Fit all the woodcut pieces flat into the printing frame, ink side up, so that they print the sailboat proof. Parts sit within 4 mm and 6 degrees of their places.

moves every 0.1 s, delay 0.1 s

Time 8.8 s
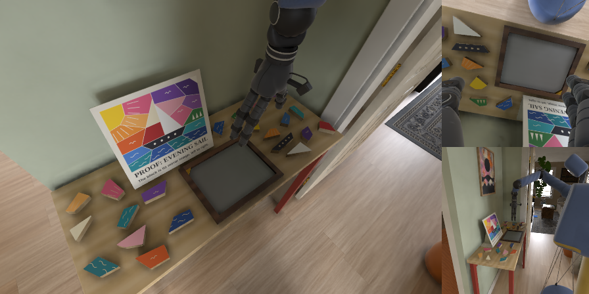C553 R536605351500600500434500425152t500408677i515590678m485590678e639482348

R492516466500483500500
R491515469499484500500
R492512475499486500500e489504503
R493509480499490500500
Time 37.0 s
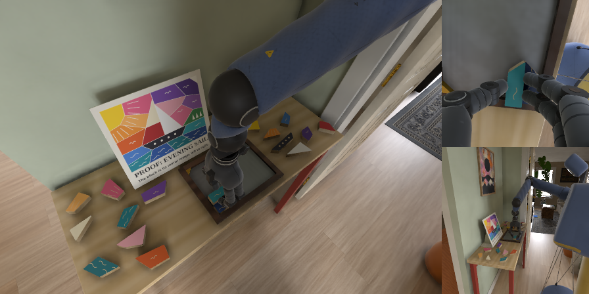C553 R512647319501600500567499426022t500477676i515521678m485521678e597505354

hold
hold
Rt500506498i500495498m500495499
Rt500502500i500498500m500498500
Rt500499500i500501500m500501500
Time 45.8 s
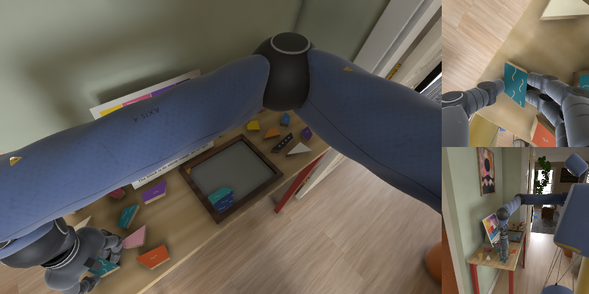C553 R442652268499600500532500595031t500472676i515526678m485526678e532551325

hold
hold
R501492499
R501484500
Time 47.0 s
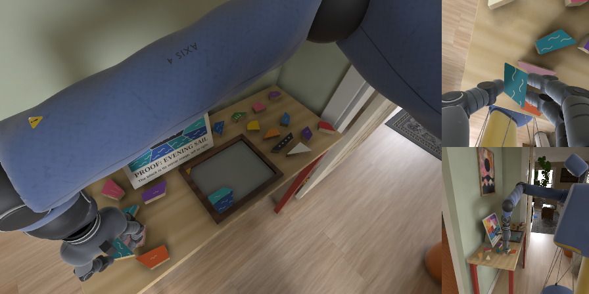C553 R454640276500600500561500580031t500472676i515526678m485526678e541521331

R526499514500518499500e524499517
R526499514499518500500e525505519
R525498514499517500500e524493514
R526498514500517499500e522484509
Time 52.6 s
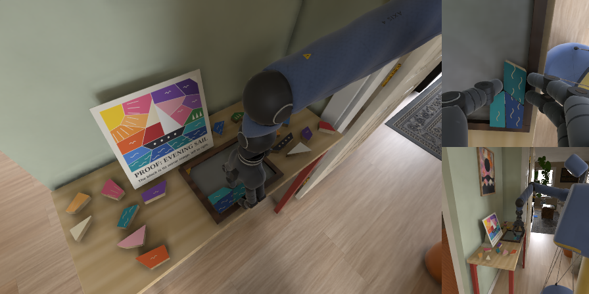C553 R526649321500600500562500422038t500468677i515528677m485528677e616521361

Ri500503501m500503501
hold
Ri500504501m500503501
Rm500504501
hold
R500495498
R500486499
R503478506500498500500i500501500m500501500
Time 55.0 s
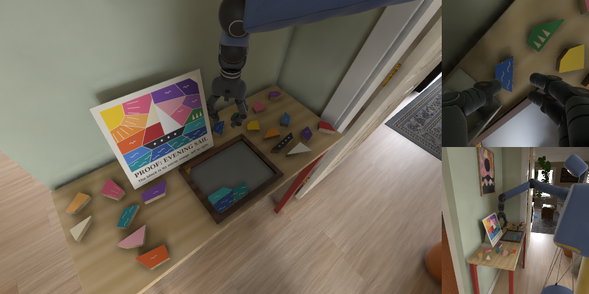C553 R514641388500600499599500487042t500467676i515532678m485532678e611512358

R498506499
hold
R499498498501500500500
R499499499
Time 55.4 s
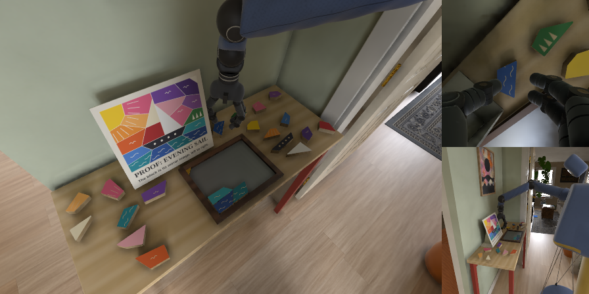C553 R513644388500600499599500488042t500467676i515532678m485532678e610514359

hold
hold
R499499499
R499499499
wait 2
Rt500492501i500497501m500497501
hold
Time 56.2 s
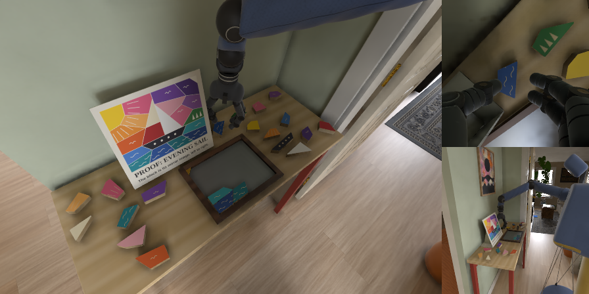C553 R513644388500600500599500488042t500467677i515531678m485531678e609514358

Rt500493501
Rt500494500i500496500m500496500
Rt500494500i500496500m500496500
Rt500495500i500496500m500496500
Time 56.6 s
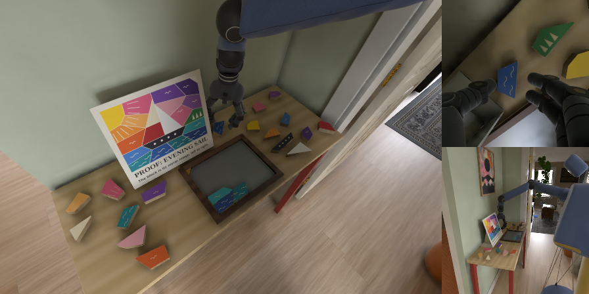C553 R513644388500600500599500488048t500457677i515527679m485527679e609514358

Rt500495500i500496500m500496500
Rt500495499i500495499m500495499
Ri500495499m500495499
Ri500496499m500496499
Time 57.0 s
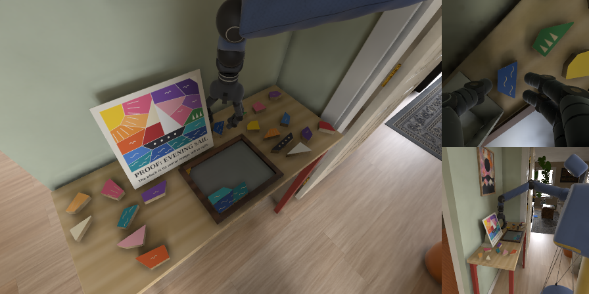C553 R513644388500600500599500488048t500450677i515521678m485521678e609514358

Ri500497500m500497500
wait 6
R500501499
R500505500
R500508501
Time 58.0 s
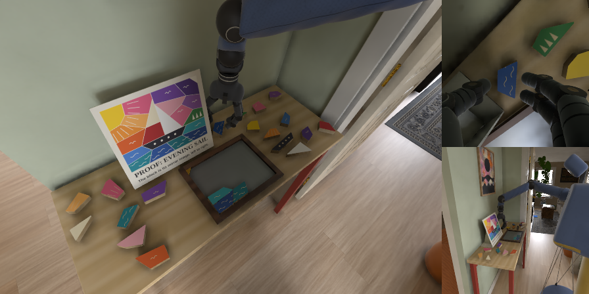C553 R513644388500600500599500488046t500450677i515519678m485518678e609515359

R500509501501499500500
R500510499
R499509497
R499507498
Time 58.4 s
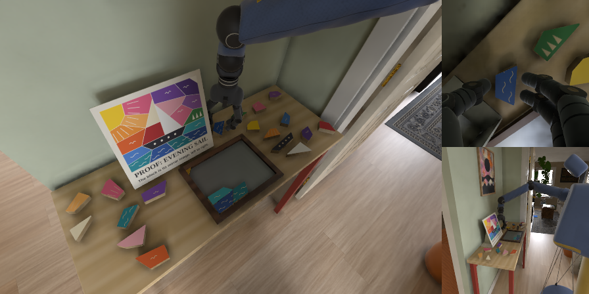C553 R513649389500600500599500489046t500450676i515519678m485518678e609517359

R499504499
hold
hold
R500499498
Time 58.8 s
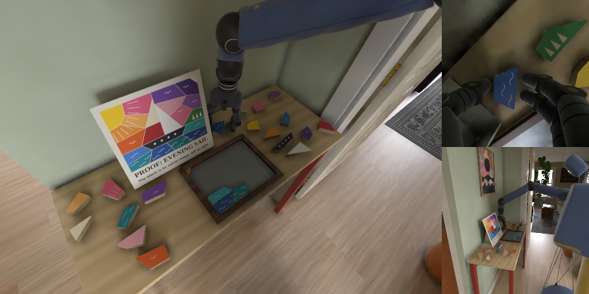C553 R513652389500600500599500488046t500450676i515519678m485518678e608519359

hold
R499499499
hold
Rt500507500i500494498m500494498
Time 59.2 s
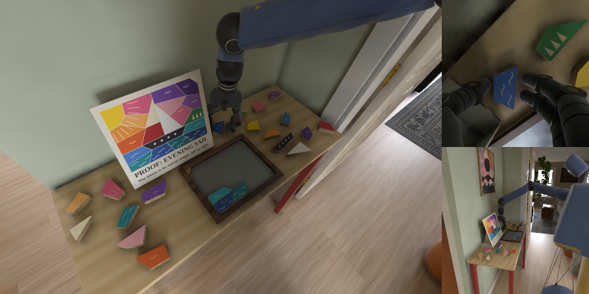C553 R513652389500600500599500488046t500450676i515519678m485518678e608519359

hold
Rt500507500i500494498m500494498
Rt500506500i500494497m500494497
Rt500506500i500494497m500494497
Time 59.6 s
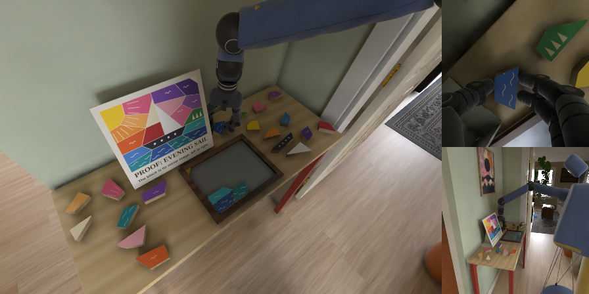C553 R513652389500600500599500488034t500456677i515513677m485513676e608519359

Rt500506500i500494497m500494497
Ri500494497m500494497
hold
Rt500507499
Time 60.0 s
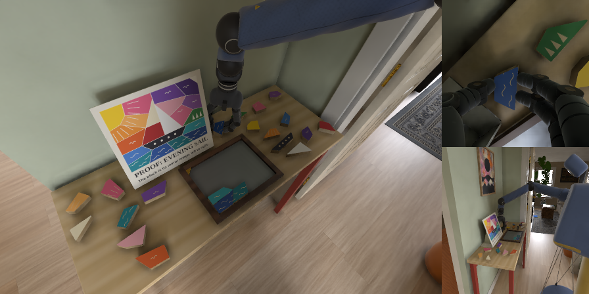C553 R513652389500600500599500488031t500457677i515511675m485511675e608519359

hold
hold
R500490499
R501481498500501500500
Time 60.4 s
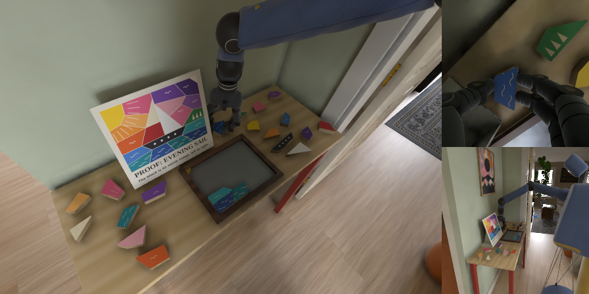C553 R513651389500600500599500488031t500457677i515510674m485510674e608519359

R507474491500503500500e511484498
R516473483500506500500
R524479474500510500500
R528489466500513500500
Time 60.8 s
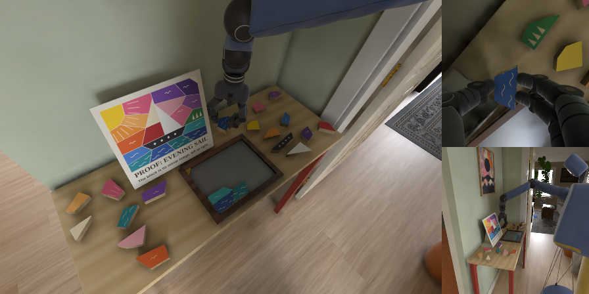C553 R518641384499600501598501481031t500457677i515510674m485510674e614512359

R529495462499514500500
R528498462499514499500e529501500
R526499459499515499500e526501499
R523500457499515499500e523504500
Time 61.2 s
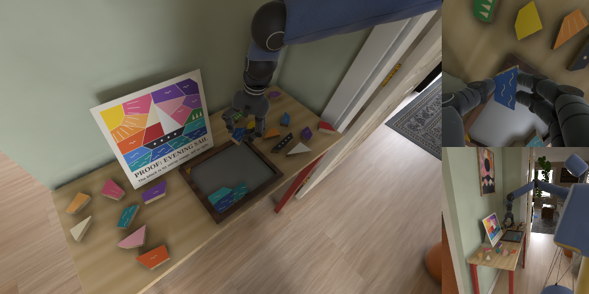C553 R532639368499600501592501461031t500457677i515510674m485510674e630511359

R519500456499516499500e519505501
R514500456499516499500e512505501
R510500455500516499500e507505501
R508500454500516500500e503505501
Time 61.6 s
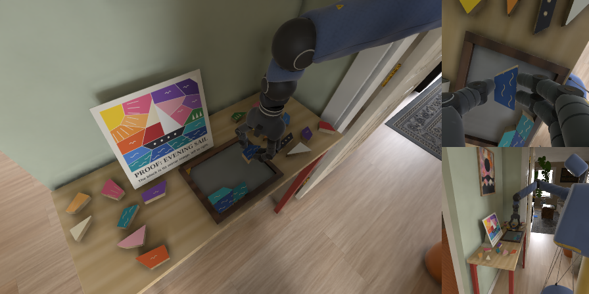C553 R540639349500600502580501440031t500457677i515510674m485510674e638511359

R505501454499515500500e498505501
R502503457499514499500
R500509470499509499500
R498512485499505499500
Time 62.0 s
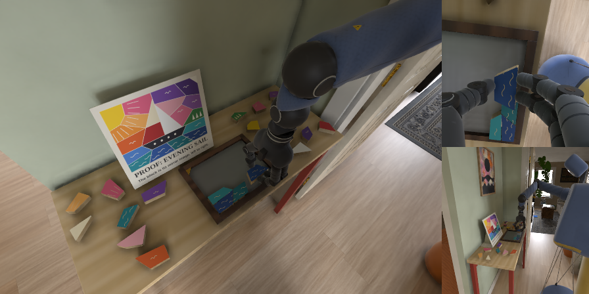C553 R542641331500600502565501424031t500457677i515510674m485510674e637513359

R499509494
hold
R500499498
hold
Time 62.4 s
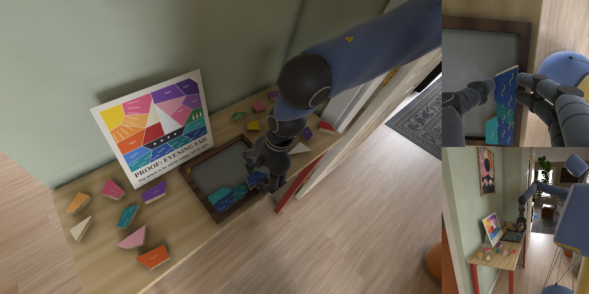C553 R542644329501600501562500422031t500457677i515510674m485510674e634516360

hold
hold
R499501499503500502500
R499502499505500504500
R500503500505500504500
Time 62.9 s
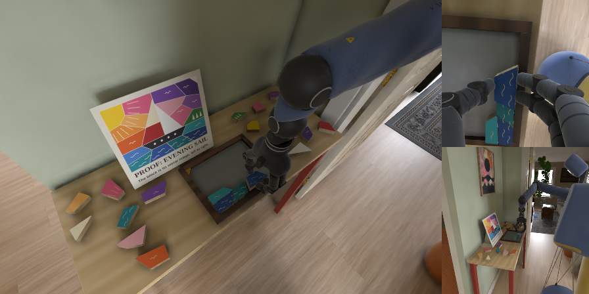C553 R542644329500600503563502422031t500457677i515510674m485510674e635516360

R501504500503500503500
R500504499502500501500
R500504499
R499505499
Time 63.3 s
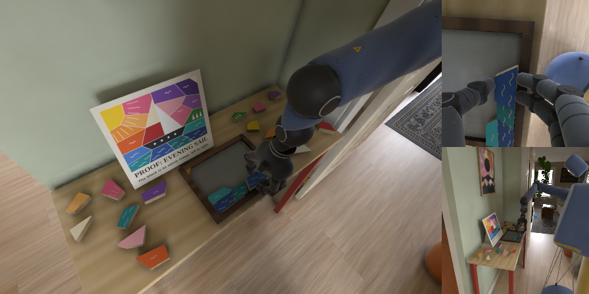C553 R542647329496600508562509422031t500457677i515510674m485510674e636518360

R499505500
R499503500
R500502499501500501500
R499500497
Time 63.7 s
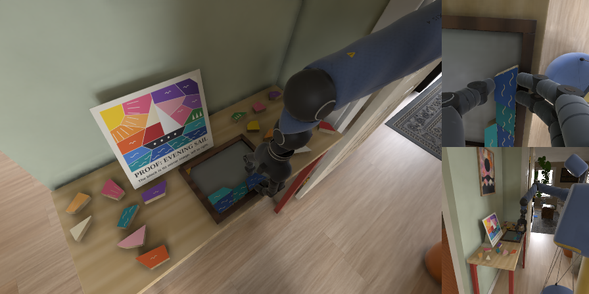C553 R542649329496600508562509422031t500457677i515510674m485510674e636520361

R498499497500500500500
R497499497
R497499497
R498499497
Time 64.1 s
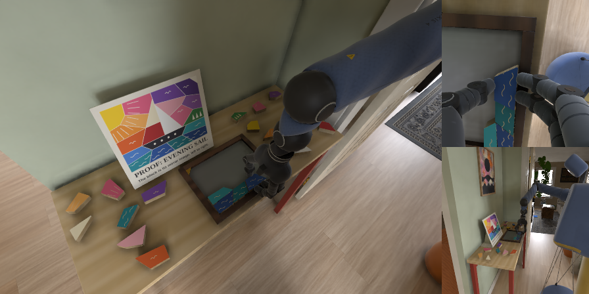C553 R542649329495600508562509422031t500457677i515510674m485510674e635520361

hold
hold
hold
Rt500492500i500503499m500505501
hold
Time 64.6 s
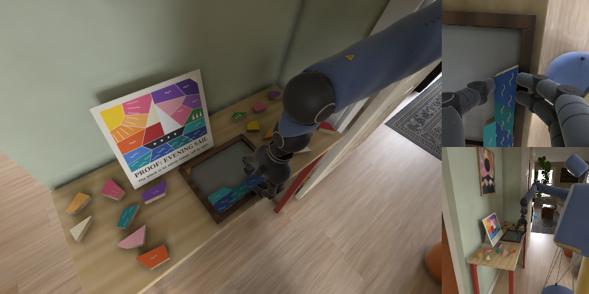C553 R542649328495600508562509422031t500457677i515510674m485510674e635520361

Rt500491500
Rt500496500i500503501m500506502
Rt500501500m500506502
Ri500501501m500506502
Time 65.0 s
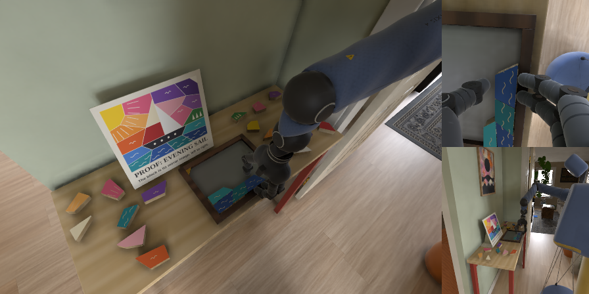C553 R541649328495600508562510422043t500448677i515514674m485514675e635520361

Rm500506502
Rm500506502
Rt500501500
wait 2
R500491498
R499482498500501500500e503486497
R492477495500506500500t500501500i500500501m500500501
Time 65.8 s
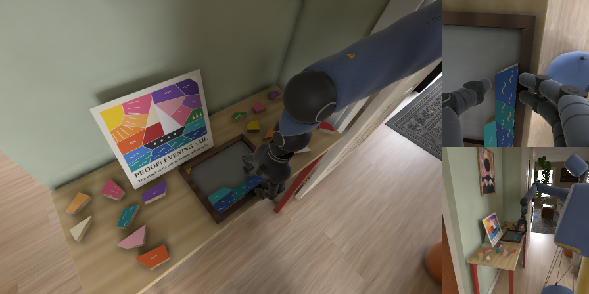C553 R542648328495600508562509422043t500450677i515514675m485518676e636519361

R485478492500511499500i500498501m500497501
R480484489500515499500
R476490489499517499500i500498501m500497501e473494498
R476495489499518500500t500501499m500497500e469488496
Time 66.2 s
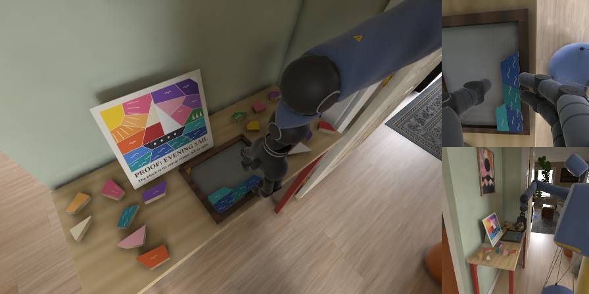C553 R536639325496600509550509414042t500451677i515513676m485518677e629513360

R477497490499518500500i500500501m500498500e468483494
R477499490499517500500i500501501e469490495
R475501489499518500500
R475500489499518500500i500501501
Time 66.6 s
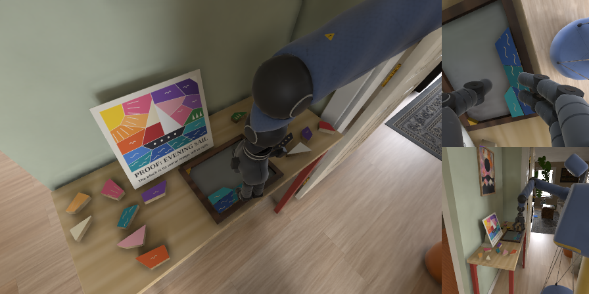C553 R526638321499600508524508403040t500452676i515513677m485515678e614507357

R475498490500518500500i500501501
R475498490500518500500
R475499490499517500500e476504497
R475498490499517500500e474494493
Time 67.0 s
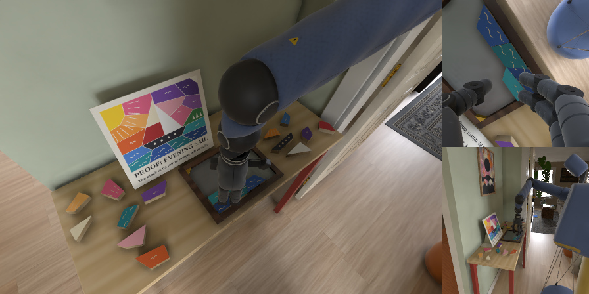C553 R515638317501600507496507400040t500452676i515515678m485515678e601509356

R474498490500518501500e472487489
R474499489500518501500e475495491
R475499490500518501500e479505495
R475499492499518501500e480509497
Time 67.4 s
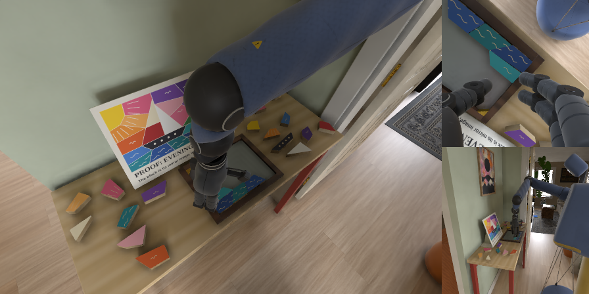C553 R504638312503600505469506405040t500452676i515515678m485515678e589506351

R474498492499518501500e480509496
R473497492500518501500
R473498492500518500500
R474498493499517500500e479499492
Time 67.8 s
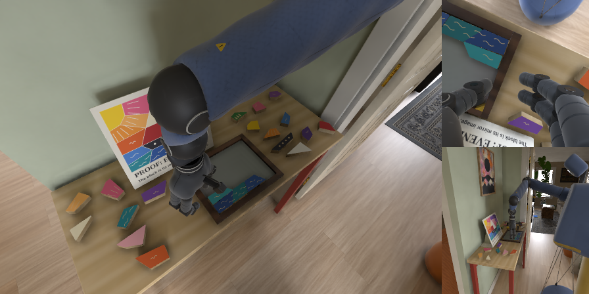C553 R493638309503600503444504417040t500452676i515515678m485515678e579509349

R474499493499517501500e478491488
R474498494500518501500e480496490
R473498494500518501500e482506493
R473499493500517501500
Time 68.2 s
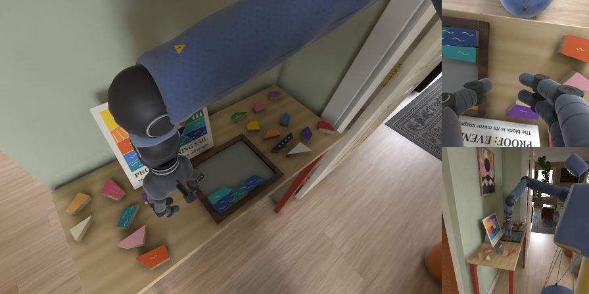C553 R481637306504600501423504436040t500452676i515515678m485515678e569508344

R473500493500517501500
R472500492500518501500
R474500492501518501500
R474500492501518502500
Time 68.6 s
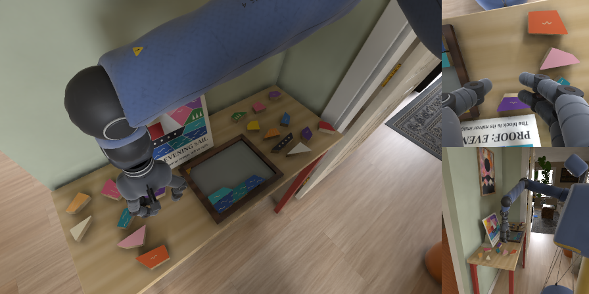C553 R469638303503600500409503459040t500452676i515515678m485515678e560513341

R474499493500518502500
R474501494500518501500e481510491
R474503495501517501500
R474504494501516501500
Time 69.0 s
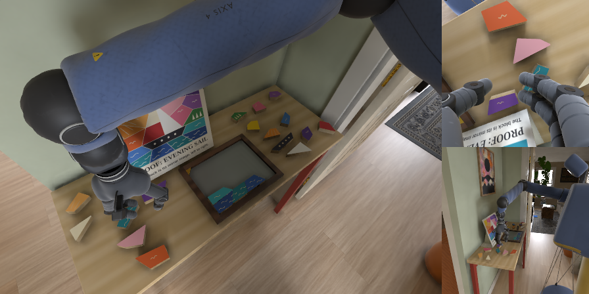C553 R458638301502600499401501486040t500452676i515515678m485515678e552517337

R476507494500515501500
R484510496500511501500
R492512498501506501500
R497508499
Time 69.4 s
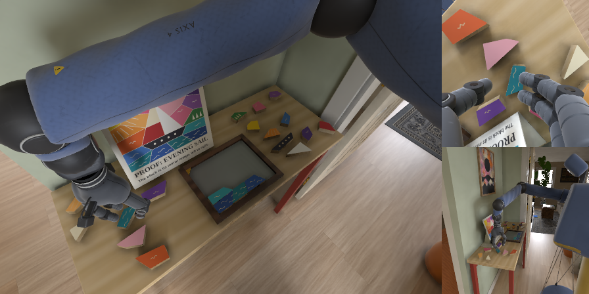C553 R447642298501600499400501508040t500452676i515515678m485515678e544523333

R500502499
hold
hold
hold
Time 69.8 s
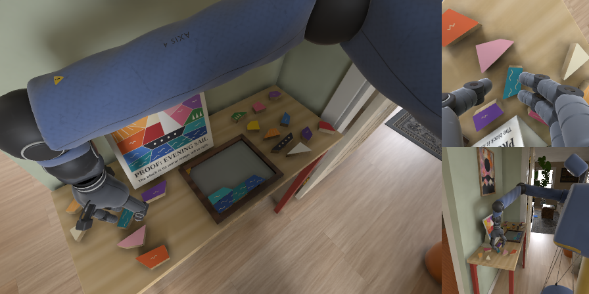C553 R447644298500600500400500510040t500452676i515515678m485515678e543525333

hold
hold
R502499500
hold
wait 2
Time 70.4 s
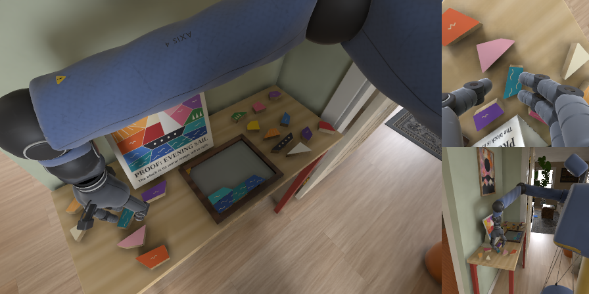C553 R447644299500600500400500510040t500452676i515515678m485515678e544525333

R500500499t500514500i500517500m500517500
R500501499
R500502500500501500500i500514500
R500503500
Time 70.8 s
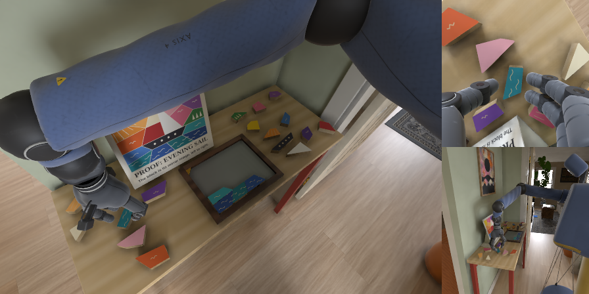C553 R447645299500600500400500510042t500464677i515528678m485529678e544525333

R501505500
R501507499t500501500
R501508499
R501509498
